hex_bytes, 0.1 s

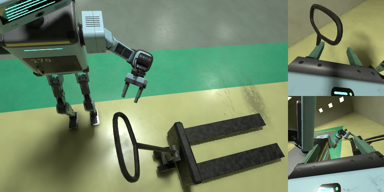R -471 508 417, 93 7 36, 35 14 -93, 110. L 27 809 449, -30 53 -79, -79 33 51, 72. Camera 1906, 11 86 50, 99 -13 0

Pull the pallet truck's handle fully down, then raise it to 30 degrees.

done
